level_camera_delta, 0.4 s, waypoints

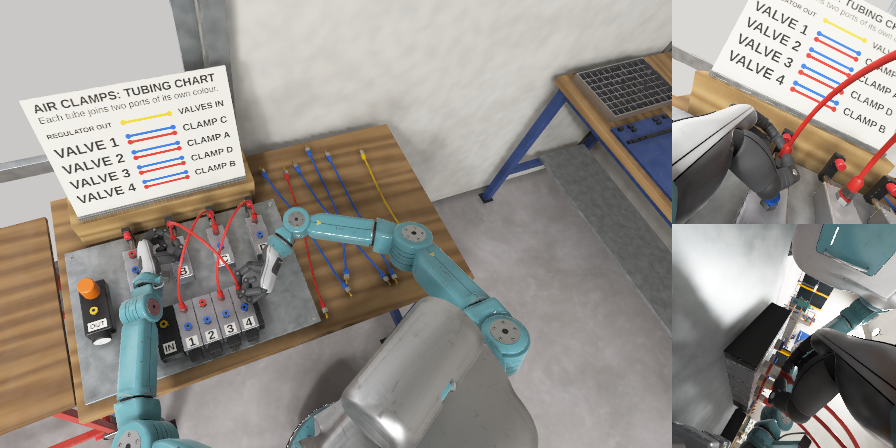R -119 1044 406, -90 36 -24, 25 -2 -97, 1, tips 19 35 106, 19 57 108, 7 45 62. L -279 1050 541, 55 37 75, 79 7 -61, 2, tips 19 -34 106, 19 -58 108, 7 -45 62. Base. Camera 1125, 11 86 50, 99 -12 0

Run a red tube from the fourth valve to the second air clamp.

R500503499500500500505t500496500i499504499m500500500 L500502500500500500505t501504501i499495500m500500501 B500500500
